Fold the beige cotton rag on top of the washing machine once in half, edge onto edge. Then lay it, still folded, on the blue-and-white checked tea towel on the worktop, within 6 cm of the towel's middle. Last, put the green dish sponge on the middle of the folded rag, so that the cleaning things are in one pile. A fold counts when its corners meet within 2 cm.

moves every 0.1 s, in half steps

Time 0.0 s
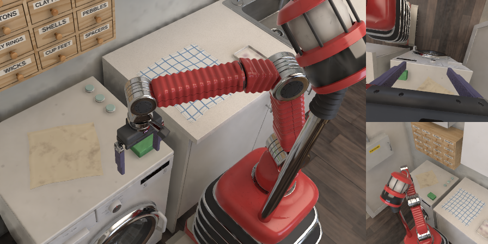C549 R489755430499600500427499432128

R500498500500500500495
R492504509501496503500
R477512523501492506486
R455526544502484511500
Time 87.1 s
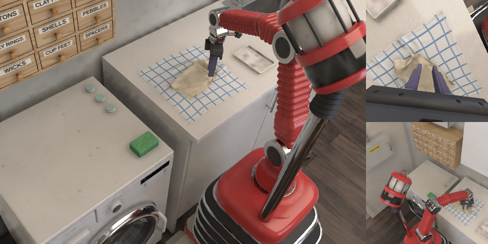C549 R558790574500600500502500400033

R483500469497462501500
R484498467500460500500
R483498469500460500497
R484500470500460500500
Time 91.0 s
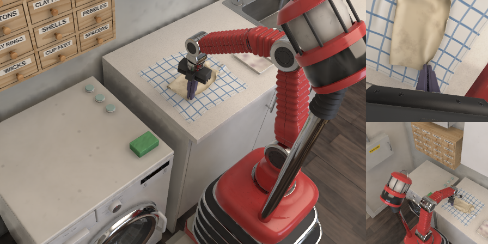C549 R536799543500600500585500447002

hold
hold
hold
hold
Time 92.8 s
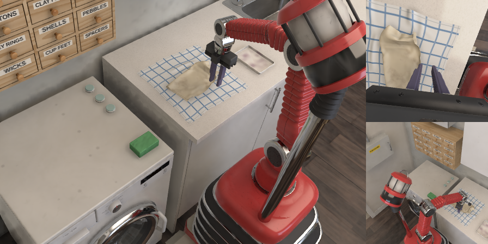C549 R565790560499600499570500429029

R584500550501518498500
R567500541501516498500
R547500530501512498500
R526498515
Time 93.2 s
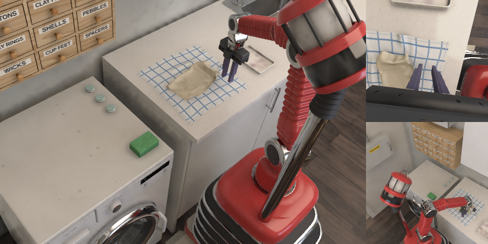C549 R577790568499600499563500422029

hold
hold
hold
hold
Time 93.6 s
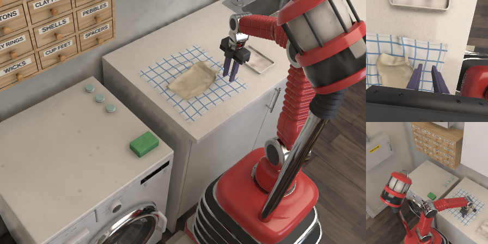C549 R578790568500600499563500422029

R498500499502504504500
R497502501504510508503
R496502499507516515500
R496504499508520520505
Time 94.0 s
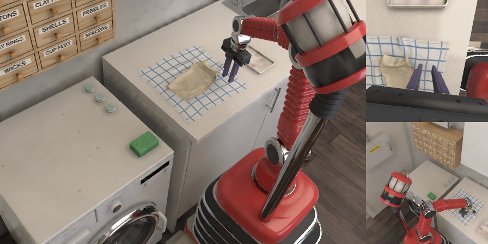C549 R577791568493600503556507418029

R497504498509524523500
R496506499509526523507
R494504498510526524500
R494504498510524524500
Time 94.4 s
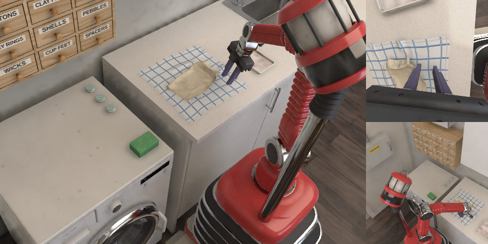C549 R576792568478597512538520410036

R496504499510524524500
R496504499510524524503
R496504499509526523500
R496502499509524523500
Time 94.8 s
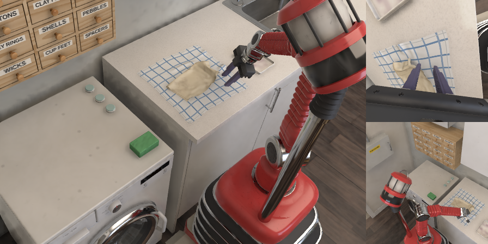C549 R575794568465591523518531407039

R497502501506518519500
R500500500505512513500
R500500500503508507500
R500498500
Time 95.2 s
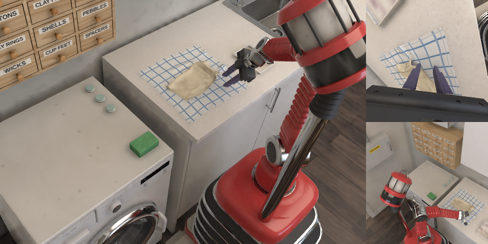C549 R575794568460587529507535407039

R500498500500500500500
hold
hold
R491496492499494497497
R481496485498488492492
